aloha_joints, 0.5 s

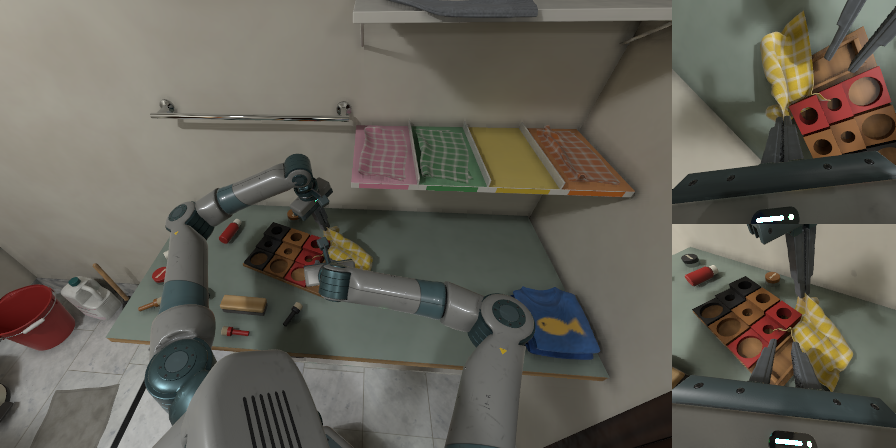R joints 90 -3 -88 112 46 -73 74, 516 281 88, 49 56 -67, 74 -68 -3, 28. L joints 85 59 -65 105 85 -97 -52, 628 365 111, 26 -8 -96, -96 10 -26, 3. Torso joints 496. Base. Camera 83 -110 834, 56 44 -71, 60 -80 -3
[1.479, 1.022, -1.129, 1.840, 1.484, -1.694, -0.903, 0.02, 1.574, -0.050, -1.540, 1.949, 0.798, -1.278, 1.294, 0.22, 0.496, 0.000, 0.000, 0.000]

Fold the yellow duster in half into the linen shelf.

[1.480, 1.011, -1.130, 1.832, 1.485, -1.695, -0.912, 0.01, 1.574, -0.053, -1.541, 1.944, 0.794, -1.277, 1.293, 0.22, 0.496, 0.000, 0.000, 0.004]
